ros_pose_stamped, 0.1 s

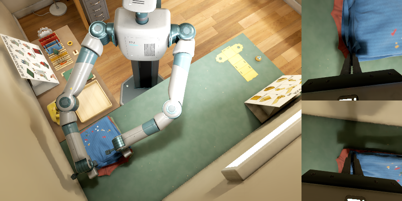R 787 -289 75, 2 1 -100, -84 -55 -3, 8. L 667 -106 77, 2 2 -100, -79 -62 -2, 7. Base. Camera 833 53 1452, -35 0 -94, -2 100 1
right_pose: {position: {x: 0.7865, y: -0.2889, z: 0.0750}, orientation: {x: -0.880, y: 0.475, z: -0.006, w: 0.011}}
right_gripper: {position: 0.0078}
left_pose: {position: {x: 0.6673, y: -0.1060, z: 0.0769}, orientation: {x: -0.899, y: 0.439, z: -0.005, w: 0.011}}
left_gripper: {position: 0.0070}
base: {forward: 0.0000, left: 0.0000, turn_left: 0.000}

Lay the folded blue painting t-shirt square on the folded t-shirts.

right_pose: {position: {x: 0.7882, y: -0.2893, z: 0.0697}, orientation: {x: -0.878, y: 0.478, z: -0.009, w: 0.014}}
right_gripper: {position: 0.0055}
left_pose: {position: {x: 0.6687, y: -0.1048, z: 0.0720}, orientation: {x: -0.899, y: 0.438, z: -0.007, w: 0.018}}
left_gripper: {position: 0.0055}
base: {forward: 0.0000, left: -0.0001, turn_left: 0.000}
